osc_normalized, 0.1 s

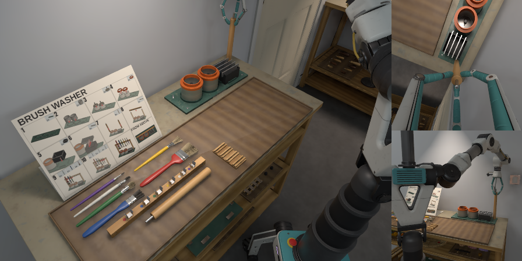R 382 -780 252, 1 0 -100, 64 -77 0, 20, tips 0 -17 199, 14 8 199, -14 8 199. Base. Camera 532 499 851, 0 -70 -72, -100 -2 2

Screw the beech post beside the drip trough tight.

[0.000, 0.000, 0.000, 0.000, 0.000, 0.000, 0.93, 0.000, 0.000, 0.000, 0.000, 0.000, 0.000, 0.000, 0.000, 0.000, 0.000, 0.000, 0.000]
